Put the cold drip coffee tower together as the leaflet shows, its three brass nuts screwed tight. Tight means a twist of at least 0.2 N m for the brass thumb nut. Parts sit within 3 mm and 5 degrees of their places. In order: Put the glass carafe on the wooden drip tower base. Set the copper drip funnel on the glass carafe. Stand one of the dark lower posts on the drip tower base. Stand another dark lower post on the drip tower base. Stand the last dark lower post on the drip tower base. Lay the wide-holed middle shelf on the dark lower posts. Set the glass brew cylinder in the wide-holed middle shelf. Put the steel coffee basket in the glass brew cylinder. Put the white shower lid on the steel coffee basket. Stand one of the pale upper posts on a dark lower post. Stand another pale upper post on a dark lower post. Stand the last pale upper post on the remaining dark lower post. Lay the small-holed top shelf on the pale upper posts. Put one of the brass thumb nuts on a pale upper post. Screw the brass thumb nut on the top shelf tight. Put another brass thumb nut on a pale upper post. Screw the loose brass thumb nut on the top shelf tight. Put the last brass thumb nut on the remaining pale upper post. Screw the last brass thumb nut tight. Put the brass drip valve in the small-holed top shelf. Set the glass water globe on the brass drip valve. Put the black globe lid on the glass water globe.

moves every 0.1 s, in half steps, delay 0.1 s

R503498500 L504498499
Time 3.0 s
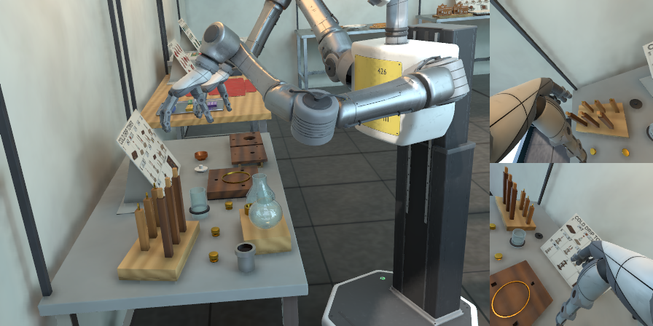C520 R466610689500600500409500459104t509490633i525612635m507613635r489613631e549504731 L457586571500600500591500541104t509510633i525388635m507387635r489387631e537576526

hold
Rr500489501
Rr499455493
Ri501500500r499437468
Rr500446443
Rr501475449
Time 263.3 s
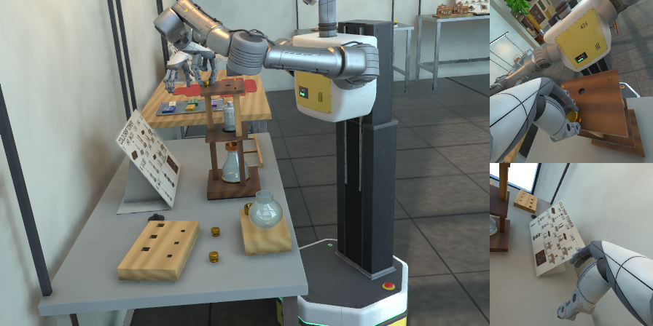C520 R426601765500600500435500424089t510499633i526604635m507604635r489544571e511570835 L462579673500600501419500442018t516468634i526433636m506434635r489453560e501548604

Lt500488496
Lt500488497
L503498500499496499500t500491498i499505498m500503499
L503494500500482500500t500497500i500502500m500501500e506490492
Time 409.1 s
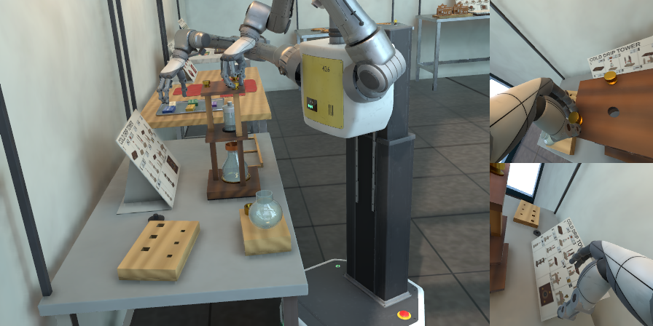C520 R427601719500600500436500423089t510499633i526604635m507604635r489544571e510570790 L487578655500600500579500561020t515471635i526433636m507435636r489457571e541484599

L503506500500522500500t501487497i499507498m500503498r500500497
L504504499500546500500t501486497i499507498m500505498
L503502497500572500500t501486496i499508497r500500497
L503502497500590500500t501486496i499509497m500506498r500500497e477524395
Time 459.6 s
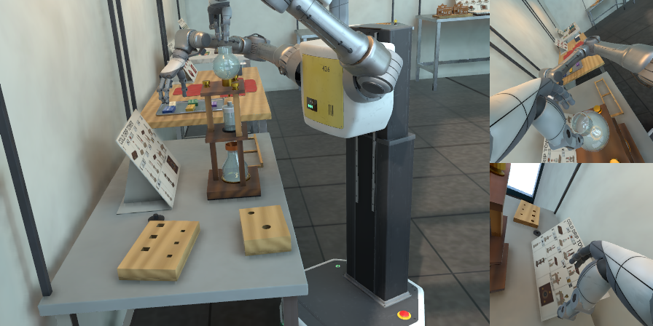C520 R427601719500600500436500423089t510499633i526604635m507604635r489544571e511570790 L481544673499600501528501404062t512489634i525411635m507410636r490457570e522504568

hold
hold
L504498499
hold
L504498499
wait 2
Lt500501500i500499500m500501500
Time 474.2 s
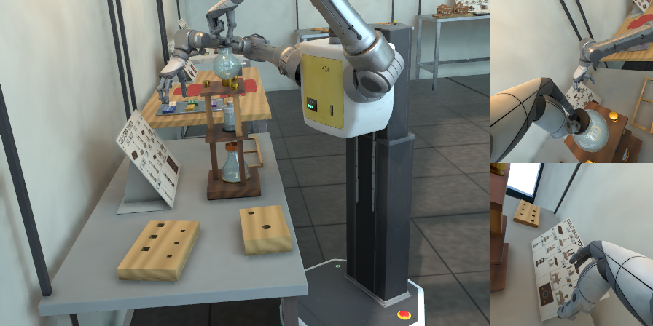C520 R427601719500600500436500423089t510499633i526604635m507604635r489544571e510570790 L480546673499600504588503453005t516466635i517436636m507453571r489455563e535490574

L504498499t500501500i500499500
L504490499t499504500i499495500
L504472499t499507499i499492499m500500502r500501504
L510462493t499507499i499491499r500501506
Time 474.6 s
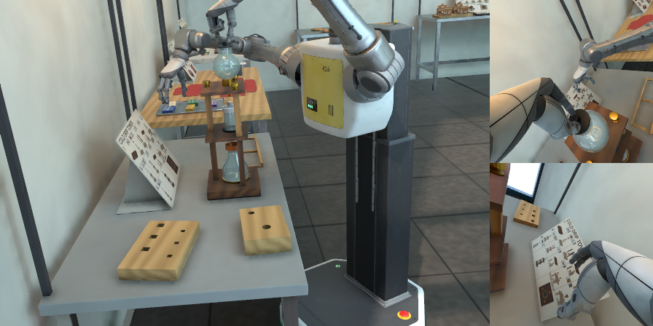C520 R427601719500600500436500423089t510499633i526604635m507604635r489544571e510570790 L480544673499600504588503453009t515468635i517433636m507453571r489455563e535490574

L520460481t500504500m499500507r500501506
L536466466t500501500i500497500r500501504e531488471
L554472449m500500505e542486454
L571476435r500500502e551490438
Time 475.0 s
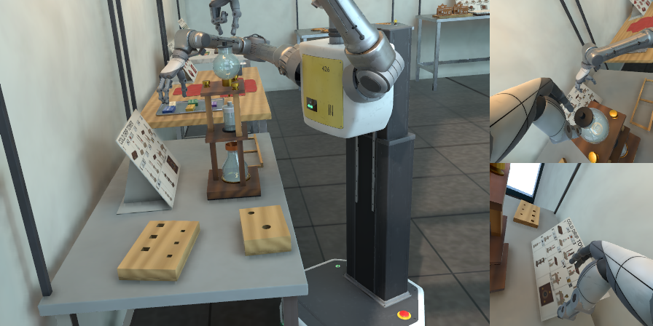C520 R427601719500600500436500423089t510499633i526604635m507604635r489544571e510570790 L485537667498600504588504453018t515473634i516425635m507453577r489457570e540488570

L584484423m500500502e559496425
L587492418e566502421
L587496418e569508421
L580498424m500500501e564512431
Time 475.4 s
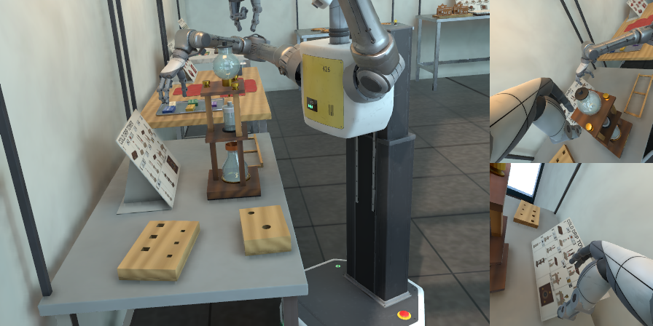C520 R427601719500600500436500423089t510499633i526604635m507604635r489544571e510570790 L502534651497600505588505453017t515473634i516425635m507453579r489456571e554487553

L567498437e555514442
L546498456e536510463
L522500479e515504486
hold
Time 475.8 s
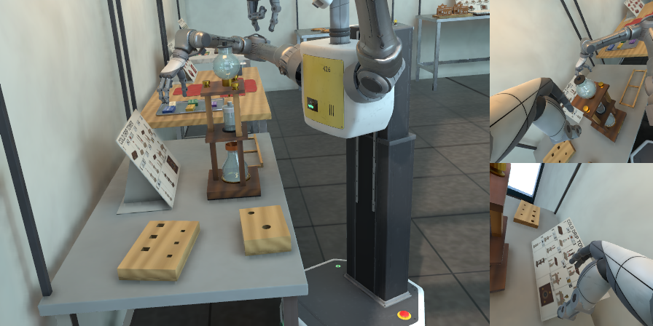C520 R427601719500600500436500423089t510499633i526604635m507604635r489544571e510570790 L514534639498600505588504453017t515473634i516425635m507453580r489456571e567489540

hold
L503498500
hold
hold
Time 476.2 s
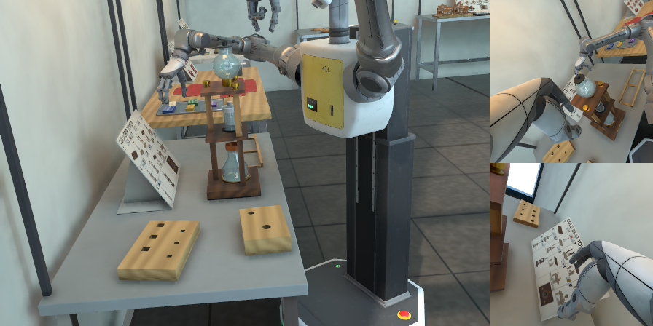C520 R427601719500600500436500423089t510499633i526604635m507604635r489544571e510570790 L514534639499600504588503453017t515473634i516425635m507453580r489456571e567489540

hold
hold
hold
hold
hold
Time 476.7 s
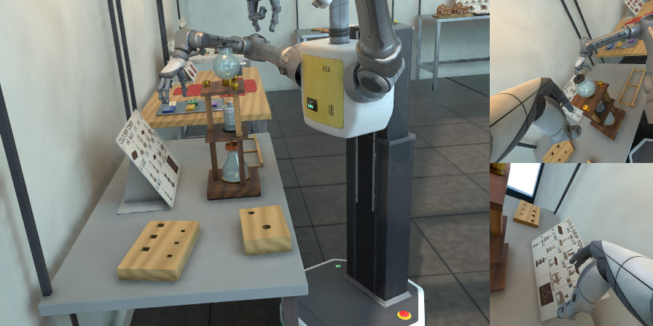C520 R427601719500600500436500423089t510499633i526604635m507604635r489544571e510570790 L514534639499600504588503453017t515473634i516425635m507453580r489456571e567489540

hold
hold
hold
hold
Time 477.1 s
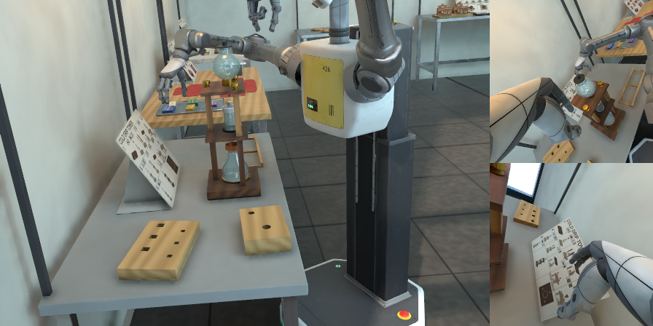C520 R427601719500600500436500423089t510499633i526604635m507604635r489544571e510570790 L514534639499600504588503453017t515473634i516425635m507453580r489456571e567489540

hold
hold
hold
hold
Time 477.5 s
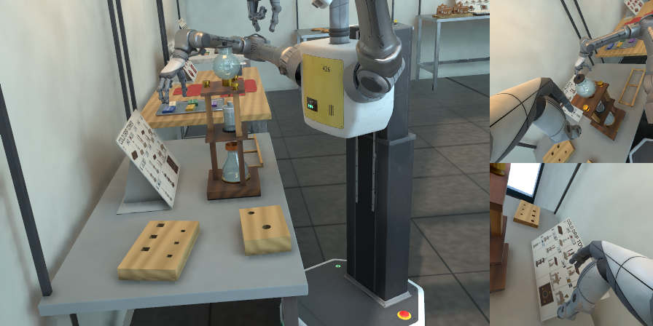C520 R427601719500600500436500423089t510499633i526604635m507604635r489544571e510570790 L514534639499600504588503453017t515473634i516425635m507453580r489456571e567489540

done
